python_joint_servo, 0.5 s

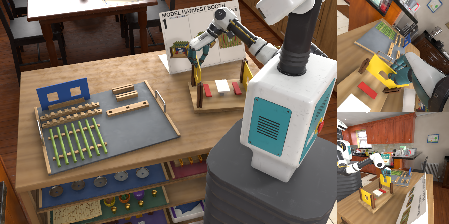R joints 29 45 85 79 -90 -49, 499 -405 185, 4 9 -100, 60 80 10, 0, tips 16 40 124, 22 54 126, 4 52 125, -12 48 122, -27 51 109. Torso joints 455. Base. Camera -232 787 1076, 46 -62 -64, -81 -59 -2
arm.servo_j([0.499, 0.793, 1.476, 1.376, -1.565, -0.860])
arm.gripper.move(0.000)
arm.move_thumb(0.016, 0.040, 0.124)
arm.move_index(0.022, 0.054, 0.126)
arm.move_middle(0.004, 0.052, 0.125)
arm.move_ring(-0.012, 0.048, 0.122)
arm.move_little(-0.027, 0.051, 0.109)
torso.move(0.455)
base.move(0.000, 0.000, 0.000)

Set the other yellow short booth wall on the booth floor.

arm.servo_j([0.485, 0.779, 1.462, 1.364, -1.549, -0.882])
arm.move_thumb(0.011, 0.069, 0.109)
arm.move_index(0.019, 0.033, 0.116)
arm.move_middle(0.005, 0.048, 0.123)
arm.move_ring(-0.011, 0.041, 0.118)
